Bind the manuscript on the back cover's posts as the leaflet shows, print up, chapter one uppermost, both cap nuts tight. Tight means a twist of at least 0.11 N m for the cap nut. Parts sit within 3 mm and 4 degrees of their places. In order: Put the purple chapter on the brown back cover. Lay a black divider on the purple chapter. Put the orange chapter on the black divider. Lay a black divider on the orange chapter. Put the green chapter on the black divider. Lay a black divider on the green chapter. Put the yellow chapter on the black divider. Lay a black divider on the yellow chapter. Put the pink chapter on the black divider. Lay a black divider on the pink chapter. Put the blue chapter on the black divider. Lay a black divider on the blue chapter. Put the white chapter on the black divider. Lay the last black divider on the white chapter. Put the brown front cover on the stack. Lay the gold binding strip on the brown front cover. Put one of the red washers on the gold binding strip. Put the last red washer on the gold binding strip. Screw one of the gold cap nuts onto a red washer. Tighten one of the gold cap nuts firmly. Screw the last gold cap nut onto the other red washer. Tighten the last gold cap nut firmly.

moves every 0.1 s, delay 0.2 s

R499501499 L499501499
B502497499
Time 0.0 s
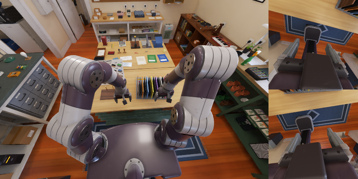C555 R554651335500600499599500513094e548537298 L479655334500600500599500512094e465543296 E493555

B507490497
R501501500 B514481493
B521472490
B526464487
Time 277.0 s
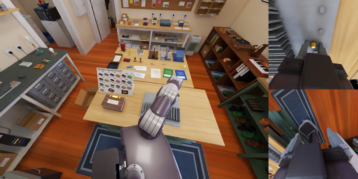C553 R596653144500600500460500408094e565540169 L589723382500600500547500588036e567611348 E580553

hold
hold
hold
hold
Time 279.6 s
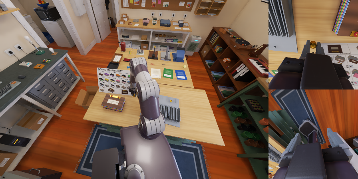C553 R596653144500600500460500408094e565540169 L496697380502600500404502529024e504578351 E580553

L440500499499475502500
L448501499500485501500
L459502499500494501500
L474502499500498501500
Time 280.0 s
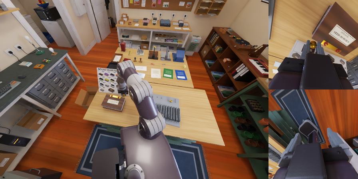C553 R596653144500600500460500408094e566540169 L469696379501600500401501483024e488582347 E580553

L487503499
L496502499
hold
hold
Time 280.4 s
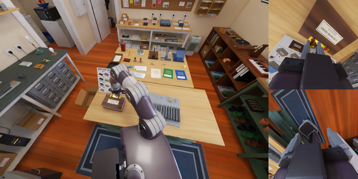C553 R596653144500600500460500408094e566540169 L457697379501600500403501477024e482585345 E580553

hold
L500501500
hold
hold
L501500499
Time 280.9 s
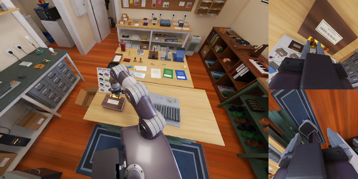C553 R596653144500600500460500408094e566540169 L456697379500600500403500478024e481586345 E580553

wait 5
L502500499
hold
hold
hold
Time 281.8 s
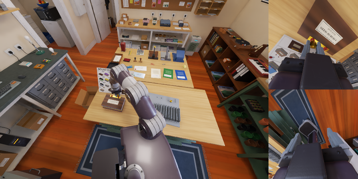C553 R596653144500600500460500408094e566540169 L456697379500600500403500477024e481585345 E580553

L501511503
L501519505
L501518504
L500511501
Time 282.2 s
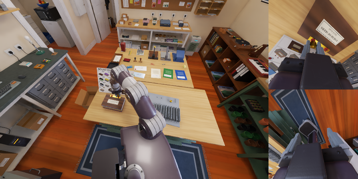C553 R596653144500600500460500408094e566540170 L457700380501600499403501477024e481587346 E580553

L500507500
L501505499
L501504499
L501504499
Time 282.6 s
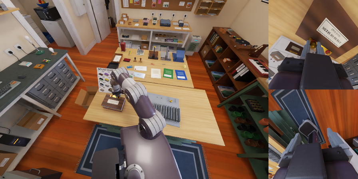C553 R596653144500600500460500408094e566540169 L456704380501600500403500477024e481592347 E580553

hold
hold
hold
L501503499500524500500
L501503499500548500500
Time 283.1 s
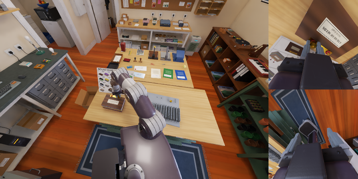C553 R596653144500600500460500408094e566540170 L456705381500600500403500477024e481593348 E580553

L501503499500556500500
L501503499501557500500
L501503499501557500500
L501503499500557501500
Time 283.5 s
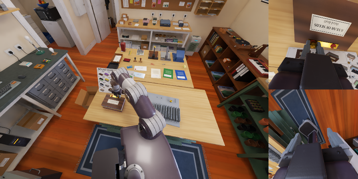C553 R596653144500600500460500408094e566540170 L456705381500600500406500534024e481593347 E580553

L501503499500557501500
L501503499500557500500
L501503499500558500500
L501503499500557500500
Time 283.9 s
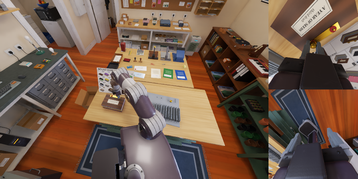C553 R596653144500600500460500408094e566540170 L456705381500600500465500594024e481593347 E580553

L501503499500557500500
Re497499502 L501503499500557500500e499495502
L501503499500557500500
L501503499500557500500
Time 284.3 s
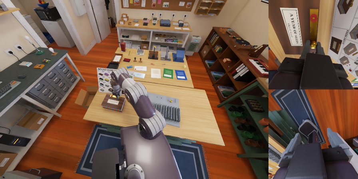C553 R596653144500600500460500408094e566540170 L456705381500600500549500587024e481593347 E580553

L501503498500557500500
L501503498501557500500
L501503498500558500500
L501503498500558501500
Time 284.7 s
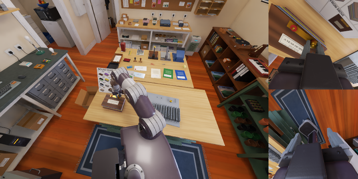C553 R596653144500600500460500408094e565540170 L456705381500600500598500519024e480593348 E580553

L501503498500558501500
L501503498500557501500
L501503498500557501500
L501503499500557501500
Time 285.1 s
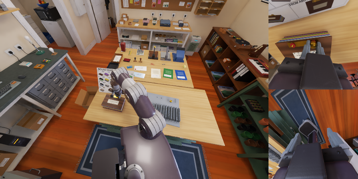C553 R596653144500600500460500408094e565540170 L456705381500600501578500437024e480593348 E580553

L501503499500557500500
L501503499500557500500
L501503499500558501500
L501503499500553501500
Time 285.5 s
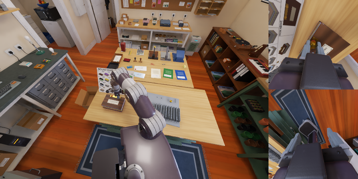C553 R596653144500600500460500408094e565540170 L456705381501600500503500400024e480593348 E580553

L501503499500533500500
hold
L501503499500502500500
hold
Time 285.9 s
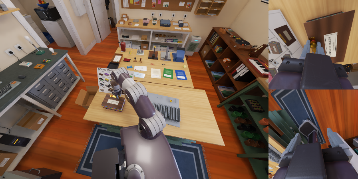C553 R596653144500600500460500408094e565540170 L456705381500600500437500423024e481593348 E580553

hold
L501502499
L501501499
hold
L501500499
hold
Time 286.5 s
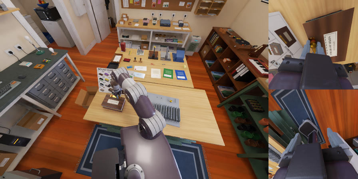C553 R596653144500600500460500408094e566540170 L456705381500600500435500424024e481593348 E580553

L501499499
hold
L501498499
hold
L501497499
hold
L501500499
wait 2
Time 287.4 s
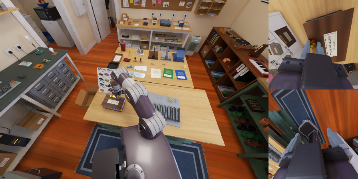C553 R596653144500600500460500408094e566540169 L457705380500600500435500424024e481592347 E580553

hold
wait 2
L501500499500500500514
L501500499500500500509
hold
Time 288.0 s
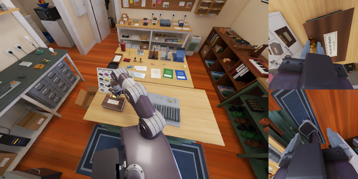C553 R596653144500600500460500408094e566540169 L457705380500600500435500424024e481593347 E580553

hold
hold
hold
L500501500500495500500
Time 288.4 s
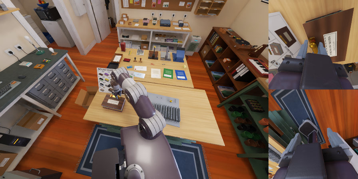C553 R596653144500600500460500408094e566540170 L457705380500600500435500424038e481593348 E580553

L500501499500473500500
L501501499500452500500
L501501499500445500500
L501501499500443500500
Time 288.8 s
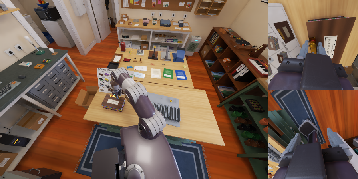C553 R596653144500600500460500408094e566540170 L456705380500600500459500409033e481593347 E580553

L501501500500442500500
L501500500500442500500
L500500499500443500500
L500501499500443499500
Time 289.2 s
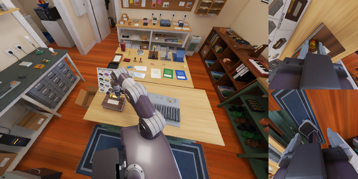C553 R596653144500600500460500408094e566540170 L457705380500600500534500406033e481593347 E580553

L501501500500443499500
L501500500499443500500
L501500499499443500500
L501501499500442500500
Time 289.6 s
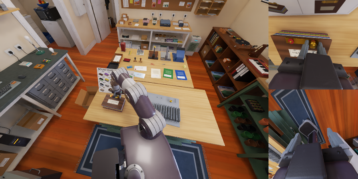C553 R596653144500600500460500408094e566540170 L457705380500600500597500476033e481593347 E580553

L500501499500442500500
L500500500500443500500
L501500500500443500500
L501501499500443500500
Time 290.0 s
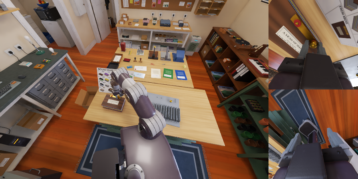C553 R596653144500600500460500408094e566540170 L456705380500600500580500560033e481593347 E580553

L501501499500443500500
L501501500500443500500
L501500500501443500500
L500500499501443500500
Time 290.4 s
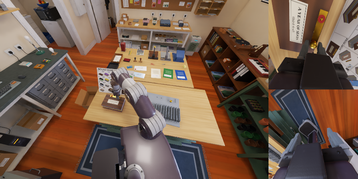C553 R596653144500600500460500408094e566540170 L457705380500600500504500600033e481593347 E580553

L500501499500443500500
L501501500500443500500
L501500500500443500500
L501500499500443500500
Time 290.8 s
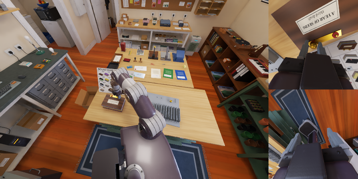C553 R596653144500600500460500408094e566540170 L456705380500600500426500567033e481593347 E580553

L501501499500443500500
L501501500500448500500
L500500500500469500500
L500500500500490500500
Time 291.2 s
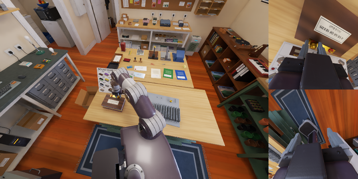C553 R596653144500600500460500408094e566540170 L457705380500600500400500497033e481593347 E580553

hold
hold
L501501499500500500467
hold
hold
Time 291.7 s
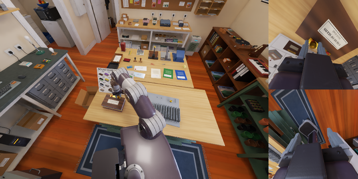C553 R596653144500600500460500408094e566540170 L457705380500600500405500470033e481593347 E580553

hold
L501500499500506500500
L501501499500527500500
L501501499500547500500
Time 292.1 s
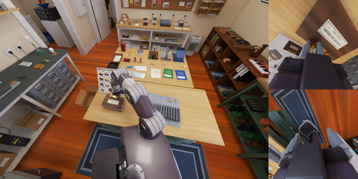C553 R596653144500600500460500408094e566540170 L457705380500600500405500470024e481593347 E580553

L501501499501556500500
L501501499501557500500
L501501499500558501500
L501501499500558501500
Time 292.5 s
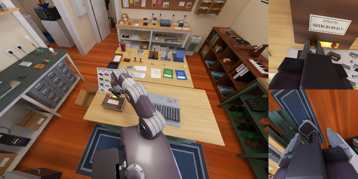C553 R596653144500600500460500408094e566540170 L457705380500600500408500540024e481593347 E580553

L502501499500557500500
L502501499500558500500
L502501499500557500500
L502500499500557500500
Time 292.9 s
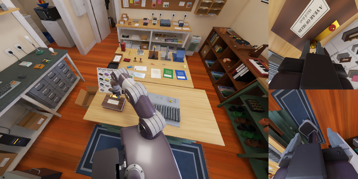C553 R596653144500600500460500408094e566540169 L456705380500600500462500593024e481593347 E580553

L502500498500557500500
L502501498500557500500
L502501498500557500500
L502501498500557500500
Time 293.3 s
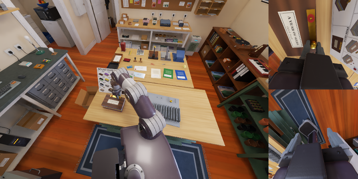C553 R596653144500600500460500408094e566540169 L457705380500600500557500582024e481593347 E580553

L502501498500557500500
L501501498500558500500
L501501498500558500500
L501501498500558500500
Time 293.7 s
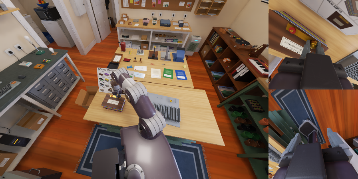C553 R596653144500600500460500408094e566540169 L457705381500600500600500509024e481593347 E580553

L501501498500557500500
L501501498500556500500
L501501498500558500500
L500501498500558500500
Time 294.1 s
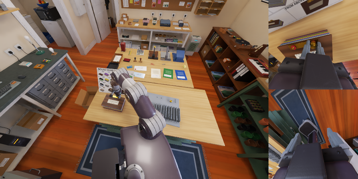C553 R596653144500600500460500408094e566540169 L457705381500600500571500429024e481594347 E580553

L500501498500558500500
L500501498500557501500
L500501499501557501500
L500501499500552500500
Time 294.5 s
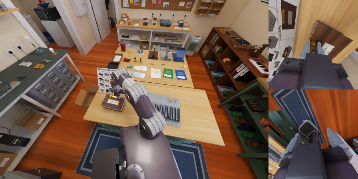C553 R596653144500600500460500408094e565540169 L457705380500600500489500401024e481594347 E580553

L500500499500531500500
hold
L500500499500501500500
hold
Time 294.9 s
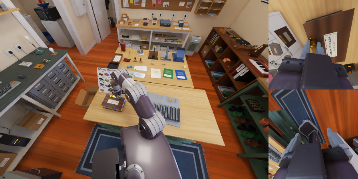C553 R596653144500600500460500408094e566540170 L457705380500600500436500423024e481594347 E580553

hold
L500500499500500500515
L500500499500500500509
hold
L501501500
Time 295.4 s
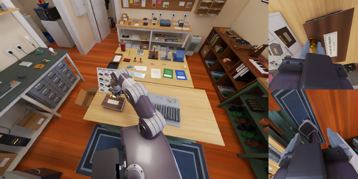C553 R596653144500600500460500408094e565540169 L457705380500600500435500424039e481594347 E580553

L501501500500494500500
L501501500500473500500
L501500500500453500500
L501500499500445500500
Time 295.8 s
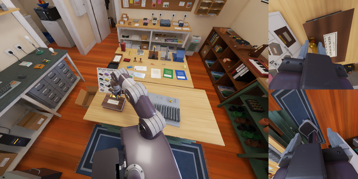C553 R596653144500600500460500408094e566540170 L457705380500600500438500422033e481594347 E580553

L500501499500442500500
L500501499500442500500
L501500500500443500500
Re498499502 L501500500500443500500e499494502
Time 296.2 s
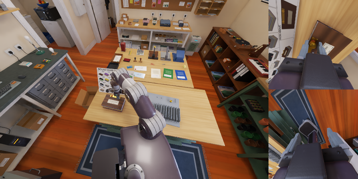C553 R596653144500600500460500408094e566540170 L457705380500600500513500401033e481594347 E580553

L501501499499442500500
L501501499499443500500
L501501499500443500500
L501500499500443500500
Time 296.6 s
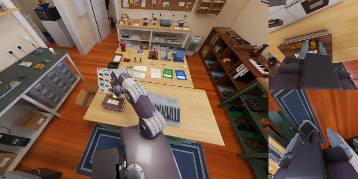C553 R596653144500600500460500408094e566541170 L457705380500600500585500447033e481593347 E580553

L501500499500443499500
L500501500500443499500
L500501500500443500500
L501501500500442500500
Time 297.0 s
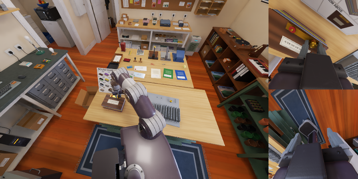C553 R596653144500600500460500408094e565541170 L457705380500600500595500531033e481593347 E580553

L501500499500443500500
L501500499500443500500
L501501499500442500500
L501501499500443500500
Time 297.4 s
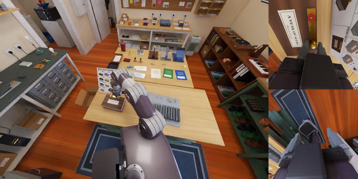C553 R596653144500600500460500408094e565541170 L457705380500600500537500593033e481593347 E580553

L500501500500443500500
L500500500500442500500
L501500499500443500500
L501501499500443500500
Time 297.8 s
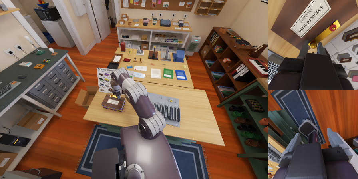C553 R596653144500600500460500408094e565541170 L457705380500600500461500592033e481593347 E580553

L501501500500443500500
L500500500500443500500
L500500500500448500500
L501501499500469500500
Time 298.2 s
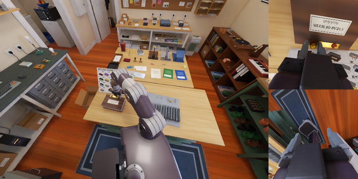C553 R596653144500600500460500408094e565541170 L457706380500600500404500529033e481594347 E580553

L501501499
hold
hold
L501500500500500501467
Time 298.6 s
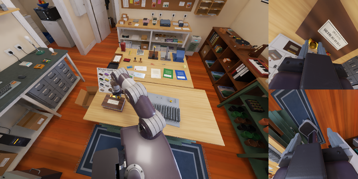C553 R596653144500600500460500408094e566541170 L457706380501600500405501469033e481594347 E580553

hold
hold
hold
L501501499500506500500
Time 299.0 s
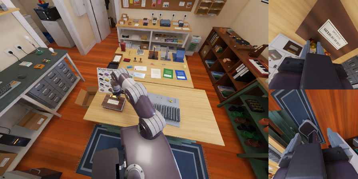C553 R596653144500600500460500408094e566541170 L457705380500600500405500469024e481593347 E580553

L501501499500527500500
L501501499500548500500
L501501499500556500500
L501501499500557500500
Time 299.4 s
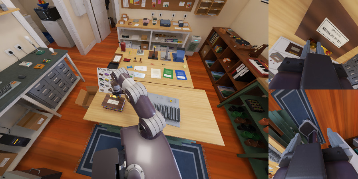C553 R596653144500600500460500408094e566541170 L457705380500600500401500487024e481593347 E580553

L501501499500558500500
L501501499500557500500
L501501499500557500500
L501501499500557500500
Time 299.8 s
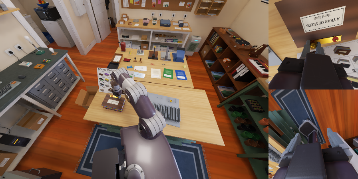C553 R596653144500600500460500408094e566541170 L457705380500600500426500568024e481593347 E580553

L501501499500557500500
L502501499500557500500
L502501499500558500500
L502501498500557500500
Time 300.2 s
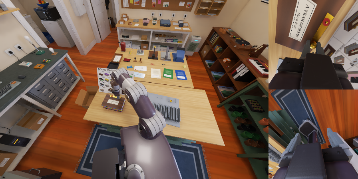C553 R596653144500600500460500408094e566541170 L456705380500600500494500600024e481594347 E580553

L501501498500557500500
L501501498500557500500
L501501498500557500500
L501501498500558500500
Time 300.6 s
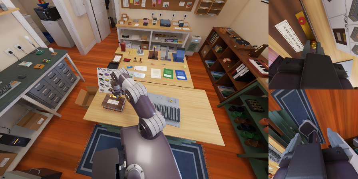C553 R596653144500600500460500408094e566541169 L456705380500600500581500559024e481594347 E580553

L501501498500558500500
L501501498500557500500
L501501498500557500500
L501501498500558500500
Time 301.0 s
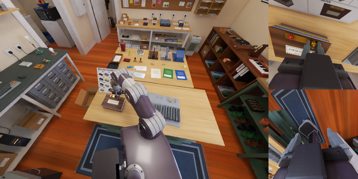C553 R596653144500600500460500408094e565541169 L457706381500600500597500476024e481594347 E580553

L500501498500557500500
L500501498500558500500
L500501498500558500500
L500501499500558500500
